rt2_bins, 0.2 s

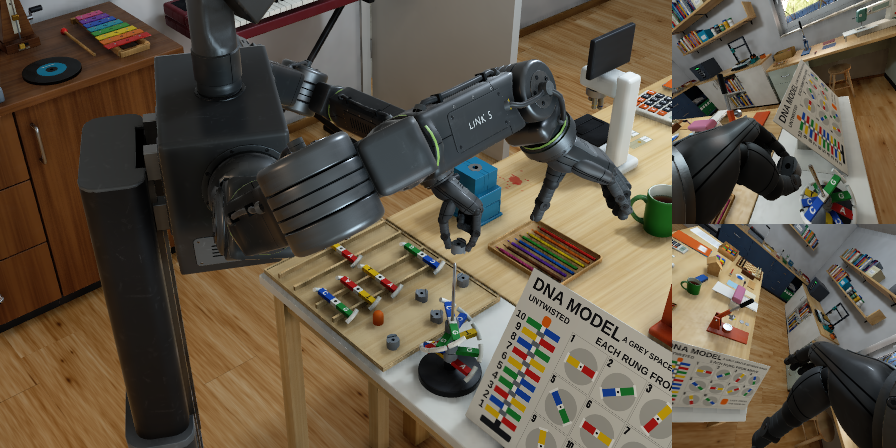R 461 -274 607, 0 0 -100, 100 0 0, 81, tips 13 -10 103, 18 89 104, 3 89 105, -11 90 102, -24 88 86. L 434 89 291, -13 -29 -95, -90 43 0, 12, tips 13 -21 104, 13 -54 105, 6 -38 52, -8 -35 47, -18 -35 43. Base. Camera 28 -1148 1266, 12 80 -58, 98 -18 -4

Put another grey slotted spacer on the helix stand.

0 128 128 128 128 128 128 0 128 128 128 128 128 128 128 128 128 128 128 128 128 128 128 125 123 128 128 128 127 255 128 128 128 128 128 128 128 128 128 128 128 128 128 128 128 128 128 128
